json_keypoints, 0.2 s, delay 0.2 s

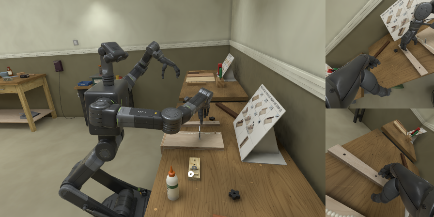R 539 102 920, 0 -1 -100, 6 100 -1, 64, tips 15 7 124, 21 86 125, 4 86 126, -12 87 122, -27 89 109. L 356 305 1162, 0 0 -100, -100 0 0, 85, tips 15 3 125, 21 -96 126, 4 -97 125, -12 -96 122, -28 -97 106. Base. Camera 383 -1058 1466, -7 93 -37, 100 4 -7
{"right": {"points": [539.2, 103.0, 1039.8, 536.6, 60.6, 920.1, 541.7, 144.1, 919.6], "thumb": [15.2, 7.5, 124.4], "index": [20.9, 86.1, 125.3], "middle": [4.1, 86.3, 125.5], "ring": [-12.2, 87.4, 121.8], "little": [-27.4, 89.0, 109.2]}, "left": {"points": [356.5, 305.6, 1282.4, 304.0, 305.3, 1162.4, 408.6, 305.3, 1162.3], "thumb": [15.4, 3.1, 124.5], "index": [21.1, -96.4, 125.8], "middle": [3.7, -96.5, 125.2], "ring": [-12.0, -96.4, 121.9], "little": [-27.6, -97.2, 105.8]}, "base": [0.0, 0.0, 0.000]}

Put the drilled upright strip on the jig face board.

{"right": {"points": [503.2, 144.4, 1036.6, 499.9, 103.3, 916.3, 506.4, 187.1, 916.9], "thumb": [15.3, 7.2, 124.4], "index": [21.1, 86.7, 125.3], "ring": [-12.2, 87.2, 121.8], "little": [-27.4, 88.9, 109.2]}, "left": {"points": [356.2, 306.6, 1282.2, 304.0, 306.2, 1162.3, 408.1, 306.2, 1162.2], "thumb": [15.4, 3.0, 124.5], "index": [21.0, -96.5, 125.8], "middle": [3.7, -95.8, 125.5], "ring": [-12.0, -96.6, 121.8], "little": [-27.7, -97.2, 105.6]}, "base": [-0.2, -0.2, 0.000]}
